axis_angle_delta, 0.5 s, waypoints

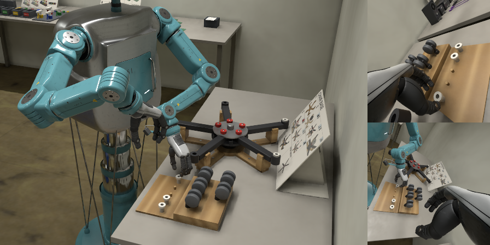R 473 -344 370, 0 0 -100, 26 97 0, 46, tips 15 16 125, 23 77 125, 6 77 126. L 359 -34 62, -1 0 -100, -97 22 1, 36, tips 15 -21 124, 24 -72 125, 7 -73 125. Base. Camera 1126 -1109 941, -51 73 -46, 81 58 2

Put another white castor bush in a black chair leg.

right position: 0.0 0.0 0.0; thumb: 0.0 0.0 0.0; index: 0.0 0.0 0.0
left position: 0.0 0.0 -2.6; rotation: -0.95 -0.27 -0.15 0.1; gripper: 3.7; thumb: 0.0 0.0 0.0; index: 0.0 0.0 0.0; middle: 0.0 -0.1 0.0
